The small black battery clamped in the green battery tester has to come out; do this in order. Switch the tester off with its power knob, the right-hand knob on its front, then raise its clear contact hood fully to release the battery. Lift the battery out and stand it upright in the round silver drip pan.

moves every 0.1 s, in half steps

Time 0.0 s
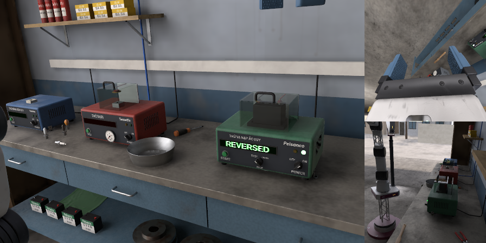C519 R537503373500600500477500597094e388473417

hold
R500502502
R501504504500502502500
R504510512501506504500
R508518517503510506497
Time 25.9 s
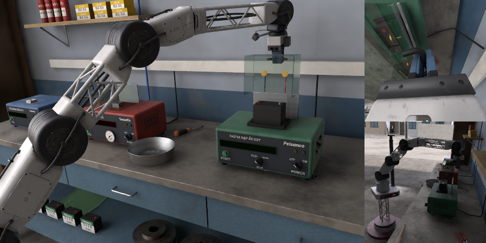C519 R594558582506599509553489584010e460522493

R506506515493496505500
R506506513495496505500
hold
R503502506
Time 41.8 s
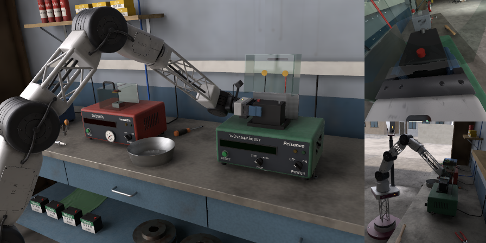C519 R574599558585503448448500414070e436510497

R497474496
R500474498
R500480500497500494500
R500484500
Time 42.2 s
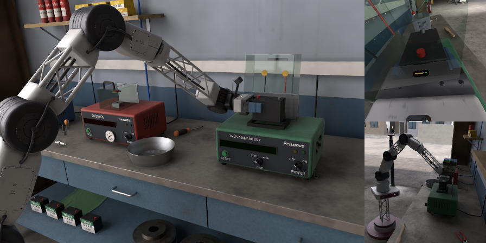C519 R574595558586502448448500414070e434508496

hold
hold
hold
R498494498497500496500
R495494497
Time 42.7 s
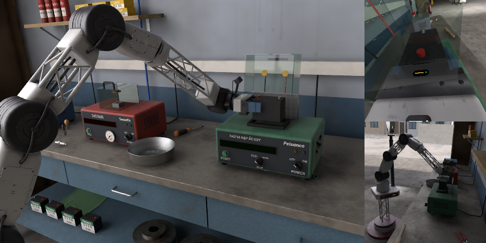C519 R574595557586502448448500414070e434508496

R493494493
R488492490
R484492488
R480494489
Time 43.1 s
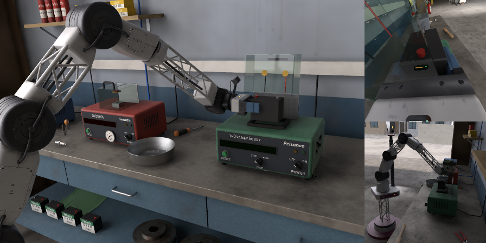C519 R571595555586502448448500414070e433506494

R476496485
R471492484
R464488485
R456490490
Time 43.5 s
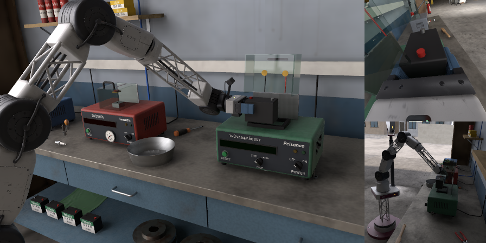C519 R565594552586502448448500414070e429503492

R455490494
R457494498
R458496504
R457496510
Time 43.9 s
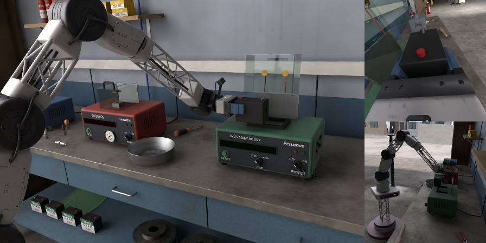C519 R555594552586502448448500414070e423500490

R458498514
R460498514
R460496516
R460494520
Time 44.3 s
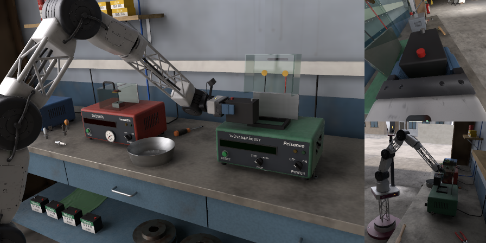C519 R547594555586502448448500414070e419498491

R460494520
R462496519
R469502521
R474508518
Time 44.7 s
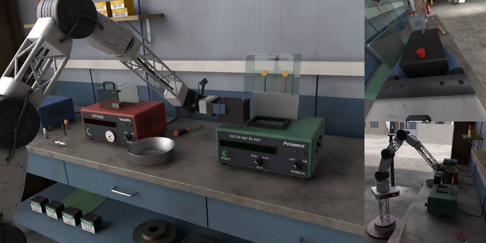C519 R539595560586502448448500414070e415498492

R483514510
R490518503
R496518501
R498512500
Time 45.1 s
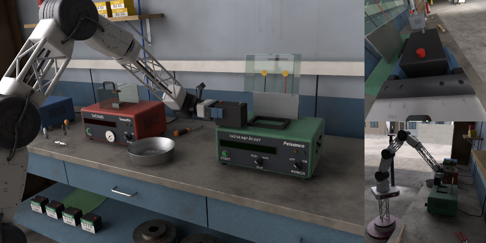C519 R537599561586502448448500414070e415499495

R498506500
R500502500
hold
hold
hold
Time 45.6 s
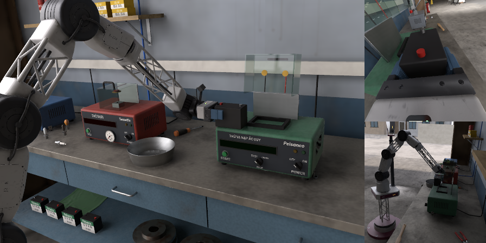C519 R537601561586502448448500414070e416500495

R500498500500500500518
hold
R498500500
hold
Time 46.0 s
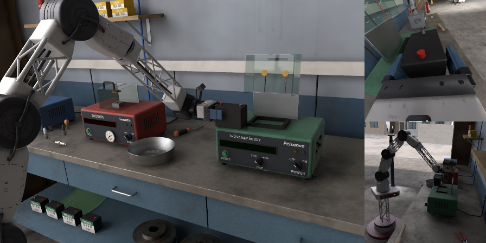C519 R537600561586502448448500414088e416499495

hold
hold
hold
R500500500500500502500
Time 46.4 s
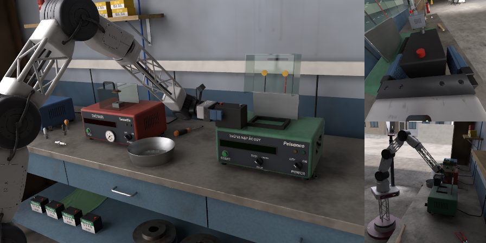C519 R537600561586502448448500414088e416500495

R500498502503500506500
R500496502505500507500
R500496502508500511500
R500496500510500515500
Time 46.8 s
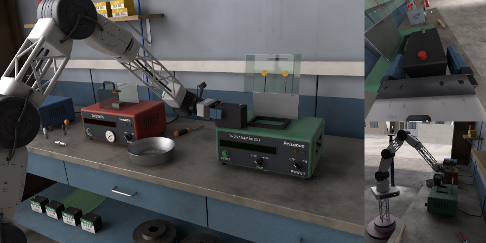C519 R537600561585510448448500415088e415498494

R500494498513500518500
R502494498513500522500
R504492499516500526500
R504492499518500530500
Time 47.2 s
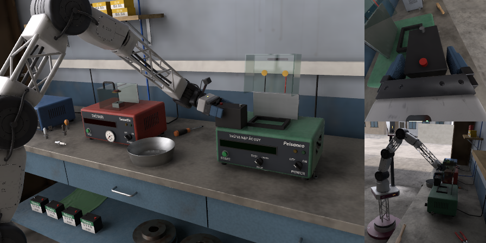C519 R537599561583526450448500415088e412495490

R504494497519500532500
R505496495519500532500
R507496495519500532500
R507496495519500532500
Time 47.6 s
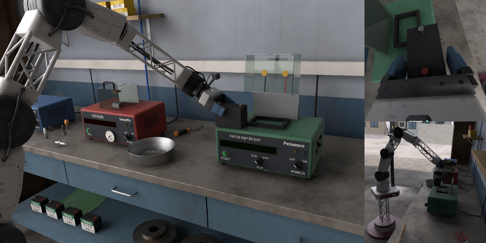C519 R538598560572553456448500415088e411491484

R507500495519500532500
R507500495520500529500
R506502497520500529500
R506504497519500532500
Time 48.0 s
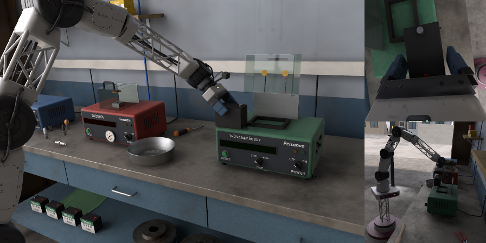C519 R540598559558573465448500415088e411489480

R506506497519500532500
R506506497521500531500
R504508497519500532500
R503510495519500532500
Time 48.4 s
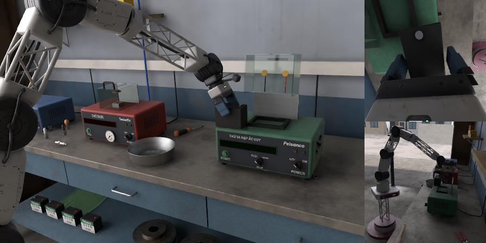C519 R541600559540588475448500415088e414489477

R502510498518498530500
R502508498518500528500
R500510500515500524500
R500510500513500520500
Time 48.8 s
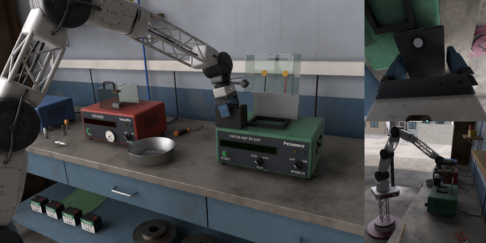C519 R541601559524596486448500414088e418490476

R500510500510500517500
R500508502508500515500
R500508500506500511500
R500506498505500507500
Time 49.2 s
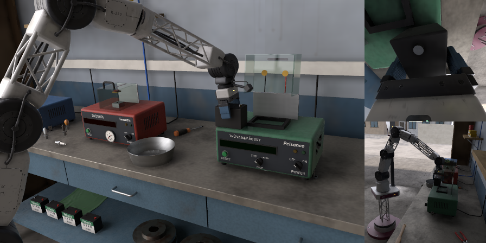C519 R541603559513599492448500414088e421491475

hold
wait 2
R500500500500500500460
R500500500500500500460
R500500500500500500460
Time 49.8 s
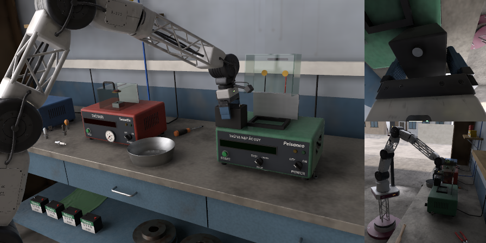C519 R541603559512599493448500414084e421491475

hold
R500500500500500500460
R500500500500500500490
R500500500500500500490
R500500500500500500490
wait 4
R500496500
R498490500
R494480501
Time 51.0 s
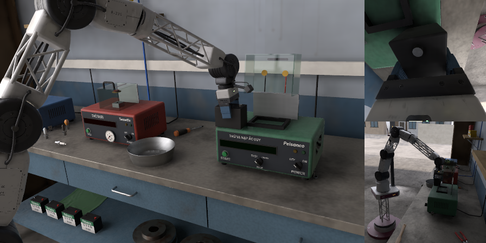C519 R541603558512599493448500414070e421491475

R488468504
R479456507
R467446511
R454450515
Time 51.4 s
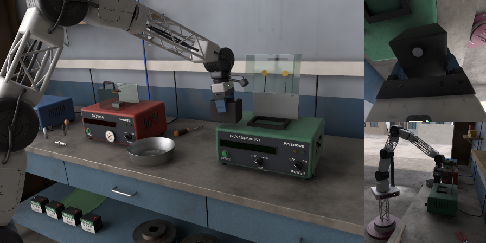C519 R536597560512599493448500414070e417488473

R442460518
R428476522
R421486525
R417492528
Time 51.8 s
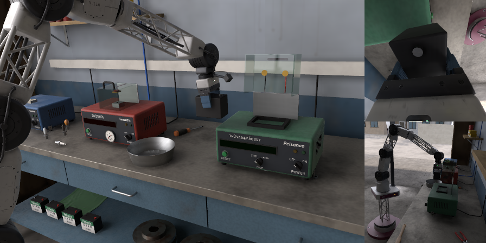C519 R520593565512599493448500414070e408485471

R419498526
R421500525
R425502525
R423502527
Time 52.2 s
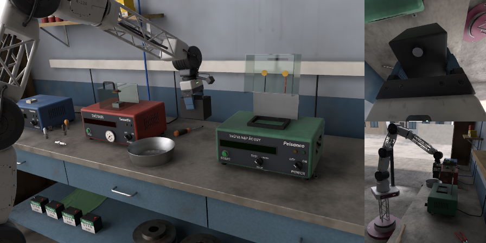C519 R505595569512599493448500415070e400482470

R421502525
R418506524
R416508524
R420512523
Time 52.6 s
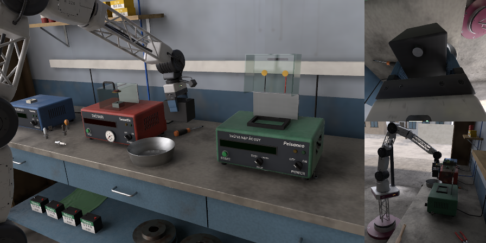C519 R486598575512599493448500414070e393480469

R424514523
R426516522
R430518522
R430522520
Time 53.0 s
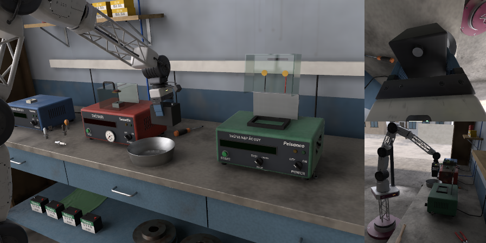C519 R471603580512599493448500414070e387480469

R428528516
R432540518
R440552519
R450562517e503506534
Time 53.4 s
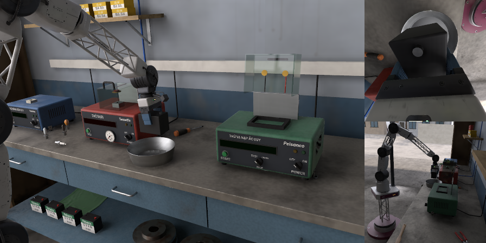C519 R457614583512599493448500414070e385480472

R460564516
R471564508
R482556502
R490550501
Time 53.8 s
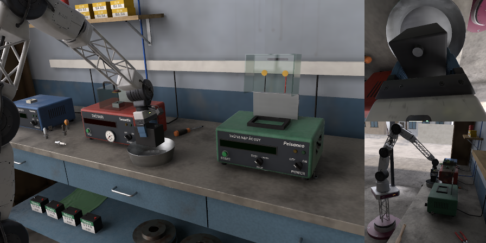C519 R452629585512599493448500414070e386483479

R494544503
R498536502
R500528502
R500516500
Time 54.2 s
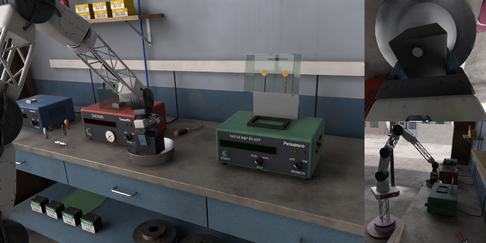C519 R452637585512599493448500414070e389485485

R500504500
R500496500
hold
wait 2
R500494500
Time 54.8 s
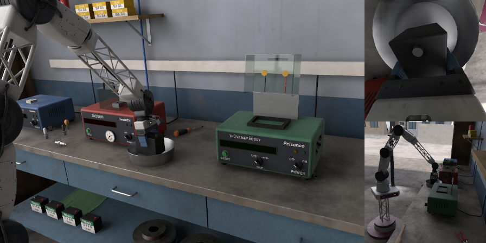C519 R452639585512599493448500414070e389486486

R500496500
R498498500
R498500498
R500502500
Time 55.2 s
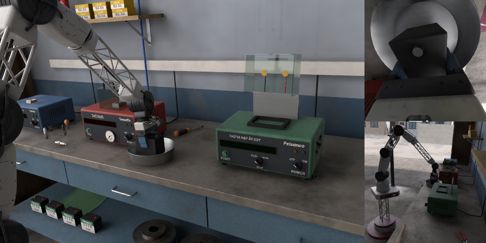C519 R452640585512599493448500414070e390486486

R500504502
R500506502
R500510500
R502510500
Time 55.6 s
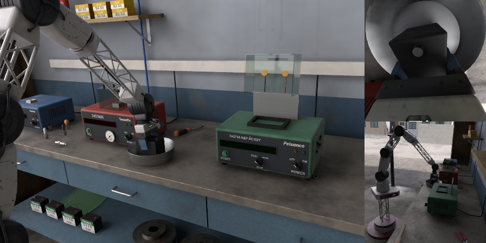C519 R452642585512599493448500414070e391487488

R500506498
R500504498
R500502498
R500502498
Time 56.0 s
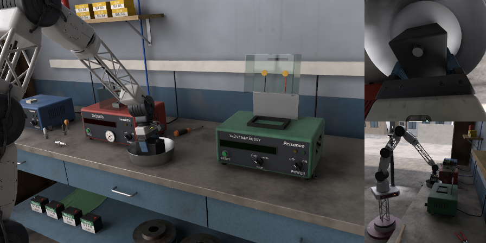C519 R452645585512599493448500415070e391488489

hold
hold
R500506500500500500524
R500502500
R500500500
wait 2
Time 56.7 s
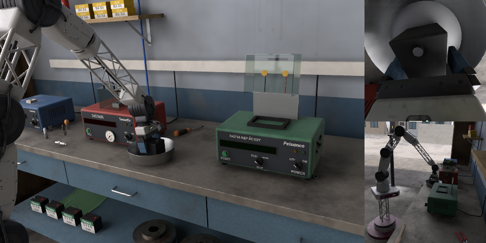C519 R452645585512599493448500415094e391488489

hold
hold
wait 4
Re495510493
hold
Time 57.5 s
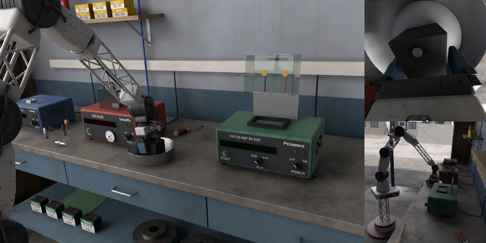C519 R452645585512599493448500415094e391489488

Re492514487
R500500500
Re492516487
Re492518487
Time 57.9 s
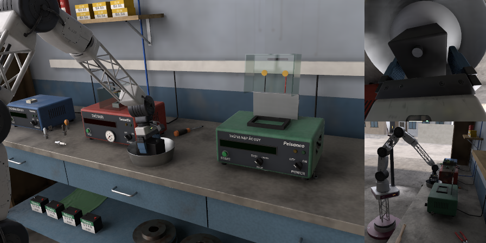C519 R452645585512599493448500414094e390491486

Re492518485
Re492516487
Re492518487
Re492520487
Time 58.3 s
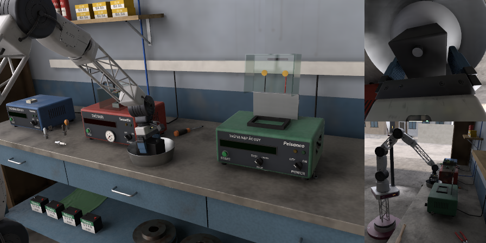C519 R452645585512599493448500414094e388495483

Re492520485
Re492520485
Re492522485
Re492522485
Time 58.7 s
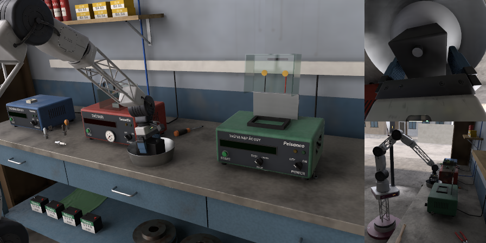C519 R452645585512599493448500415094e387500480

Re492524485
R500498500e492520485
R500494500
R500488500
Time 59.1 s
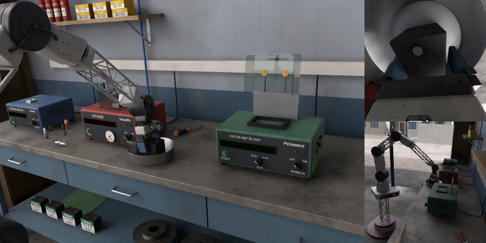C519 R452644585512599493448500415094e385503477

R500482500
R500472500
R500460500
R498450500
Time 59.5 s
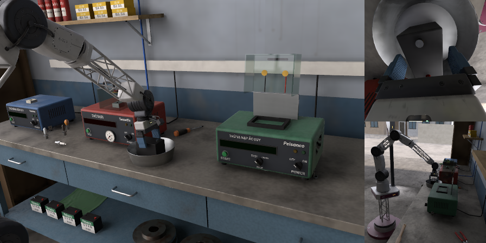C519 R452639585512599493448500414094e384501475

R497440496
R495434491
R492428483
R486426476
